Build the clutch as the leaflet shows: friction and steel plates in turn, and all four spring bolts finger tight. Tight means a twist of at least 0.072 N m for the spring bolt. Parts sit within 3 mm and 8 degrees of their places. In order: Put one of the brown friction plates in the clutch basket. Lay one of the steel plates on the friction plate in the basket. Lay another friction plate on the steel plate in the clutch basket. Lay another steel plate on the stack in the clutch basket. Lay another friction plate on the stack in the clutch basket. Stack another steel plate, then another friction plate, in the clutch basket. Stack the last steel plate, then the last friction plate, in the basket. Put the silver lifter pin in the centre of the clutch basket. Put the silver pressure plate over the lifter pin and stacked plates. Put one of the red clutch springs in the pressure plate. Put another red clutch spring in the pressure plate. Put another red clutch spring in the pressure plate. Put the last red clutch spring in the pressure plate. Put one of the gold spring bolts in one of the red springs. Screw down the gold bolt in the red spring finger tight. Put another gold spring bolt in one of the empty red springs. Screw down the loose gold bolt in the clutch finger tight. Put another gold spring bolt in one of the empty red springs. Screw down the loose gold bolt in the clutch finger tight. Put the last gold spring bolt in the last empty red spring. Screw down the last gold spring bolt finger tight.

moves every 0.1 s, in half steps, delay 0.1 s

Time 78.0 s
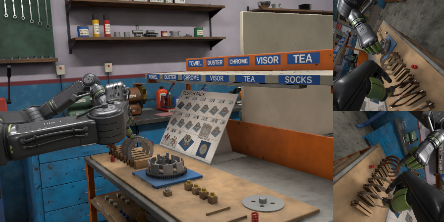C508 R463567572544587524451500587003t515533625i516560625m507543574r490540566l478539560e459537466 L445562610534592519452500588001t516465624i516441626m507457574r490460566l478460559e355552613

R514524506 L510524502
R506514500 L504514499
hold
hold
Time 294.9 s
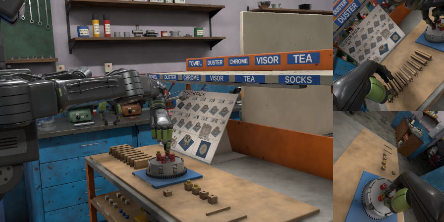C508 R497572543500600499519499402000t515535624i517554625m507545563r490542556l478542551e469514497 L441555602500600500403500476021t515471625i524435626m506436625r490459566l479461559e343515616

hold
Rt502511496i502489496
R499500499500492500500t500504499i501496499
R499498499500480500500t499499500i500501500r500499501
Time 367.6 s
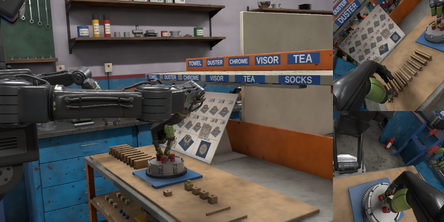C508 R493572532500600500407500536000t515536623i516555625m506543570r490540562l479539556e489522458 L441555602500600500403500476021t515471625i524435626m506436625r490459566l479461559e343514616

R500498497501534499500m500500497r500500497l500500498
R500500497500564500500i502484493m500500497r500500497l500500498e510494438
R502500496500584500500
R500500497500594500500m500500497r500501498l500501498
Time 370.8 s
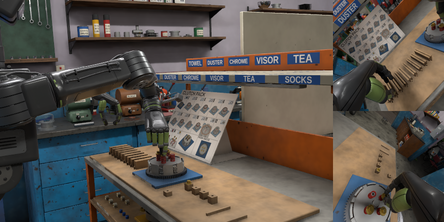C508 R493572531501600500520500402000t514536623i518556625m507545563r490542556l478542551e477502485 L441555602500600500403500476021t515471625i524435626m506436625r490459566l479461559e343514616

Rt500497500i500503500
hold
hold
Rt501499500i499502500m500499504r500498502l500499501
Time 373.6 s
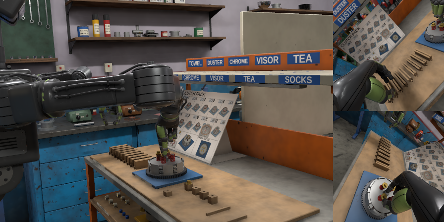C508 R494572532500600500471500596007t515531624i515563625m507543574r490540566l478539559e490515436 L441555602500600500403500476021t515471625i524435626m506436625r490459566l479461559e343514616

hold
hold
R500498497
Rt500504500i500496500
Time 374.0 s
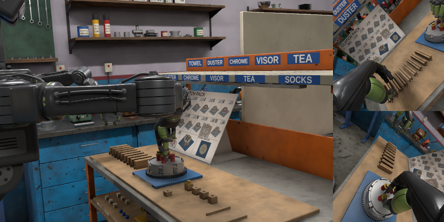C508 R493572532500600501467499594007t515531624i515563625m507543574r490540566l478539559e490516436 L441555602500600500403500476021t515471625i524435626m506436625r490459566l479461559e343514616

R500500497
R500500497499500499500t500504500i500495500
Rt500504500i500495500
R499500499500508500500t500499500i500495500
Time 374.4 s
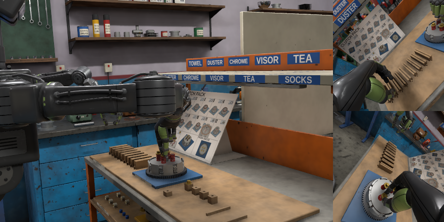C508 R494572532500600500467500594002t515534624i516558626m507544574r490540566l478539559e490516436 L441555602500600500403500476021t515471625i524435626m506436625r490459566l479461559e343514616

R497500497500530500500
R499500496500552500500t501508498i501494498m500500499
R500500494500562500500t502516495i502488495m500500497r500500497l501500498
R500500494500562500500t503522492i504481491
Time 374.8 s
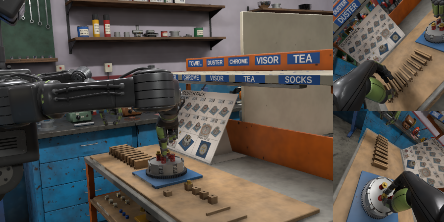C508 R493572532500600500494500600000t514535624i516556626m507544574r490540566l478539559e490513434 L441555602500600500403500476021t515471625i524435626m506436625r490459566l479461559e343514616

R499500496500562500500m500500497r500500497l501500497
R497500497500562500500m500500497r500500497
R496500498500562500500t506518493i495482492m500500497l501500498
R496500498500554500500t507515494i494485493m500500497r500500497l500500498e502496520
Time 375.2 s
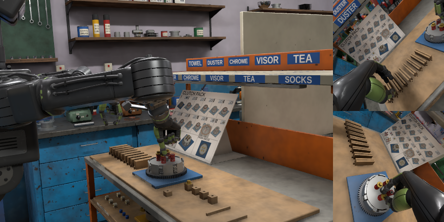C508 R494572531500600500545500589000t509541622i525553625m507544569r490540561l479539556e490507434 L441555602500600500403500476021t515471625i524435626m506436625r490459566l479461559e343514616

R499500499500532500500
R499500499500510500500t508514495m500500497r500501497l500500498
Rt507509497i494488494m500500497l500501498
hold
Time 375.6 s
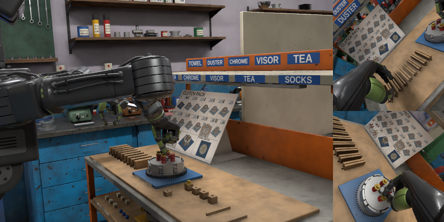C508 R493571532500600501557499582000t507546620i521548623m507544565r490541558l479540553e490507436 L441555602500600500403500476021t515471625i524435626m506436625r490459566l479461559e343514616

Rt509507498i498491496
Rt510502500i501498499m500500502r500500502l501500501
Rt508492503i499509502m500500505r500499504l500499504
Rt507487504i497515503m500499508r499502505l500499503
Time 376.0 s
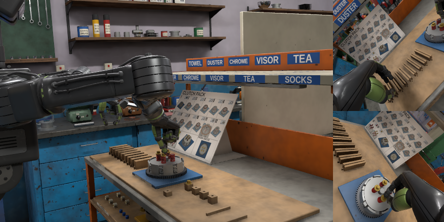C508 R494571532501600501557499582000t508544621i518548622m507544567r490541560l479540554e490506436 L441555602500600500403500476021t515471625i524435626m506436625r490459566l479461559e343514616

Ri497516503m500500506r500500506
Rt505489502i497514502m500500504l500500502
Rt504494501i499504501
Rt501498500i500499500
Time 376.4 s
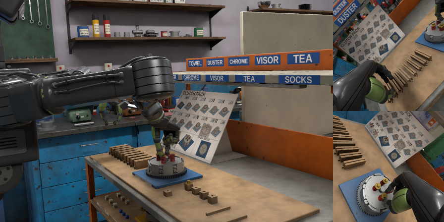C508 R494572531500600500557500582009t515531624i515565626m507543573r490541565l478539557e490507436 L441555602500600500403500476021t515471625i524435626m506436625r490459566l479461559e343514616

Rt500501500l500500502
hold
R500498497500498500500
R500496497500494500500l501500501
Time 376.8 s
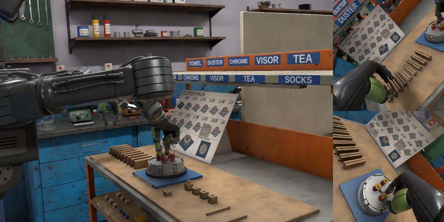C508 R493572531500600500556500583008t515530624i515563626m507543574r490541566l478539559e490507436 L441555602500600500403500476021t515471625i524435626m506436625r490459566l479461559e343514616

R500496497500484500500
R499496499500470500500
R499498499500466500500e499498490
R500498497501478499500
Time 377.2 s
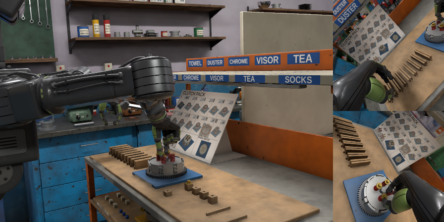C508 R493572532500600500542500591008t515530624i515563626m507543574r490541566l479539560e490507435 L441555602500600500403500476021t515471625i524435626m506436625r490459566l479461559e343514616

R500498497
hold
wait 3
R497498497
R496498496499500501500
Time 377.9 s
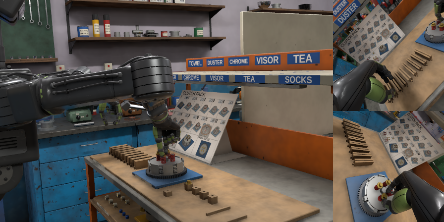C508 R493572532501600500537500593008t515530624i515563626m507543574r490541566l479539560e490507434 L441555602500600500403500476021t515471625i524435626m506436625r490459566l479461559e343514616

R499498496
hold
hold
Rt499503500i500497500
Rt500505500i501495500
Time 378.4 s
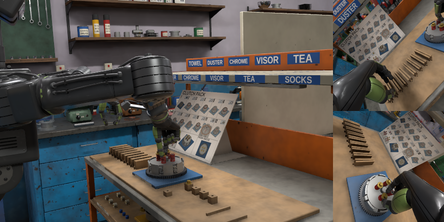C508 R493572531500600500537500593007t515531624i515563626m507543574r490541566l479539560e490507434 L441555602500600500403500476021t515471625i524435626m506436625r490459566l479461559e343514616

R499500499t500505500i501495500
Rt500505500i501494500
Rt500500499i500496500
Rt501507498i501494498l500500499
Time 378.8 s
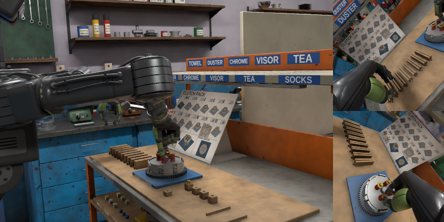C508 R493572531500600500537500593001t515534625i516558626m507543574r490541566l479539560e490507434 L441555602500600500403500476021t515471625i524435626m506436625r490459566l479461559e343514616

Rt501515495i502487494m500500497r500500497l500500497
R497500497500518500500t502521492i503482491
R497498497501544499500t502521492m500500497r500500497l501500497
R499498496501558499500i503483493m500500497r500500497e501496530
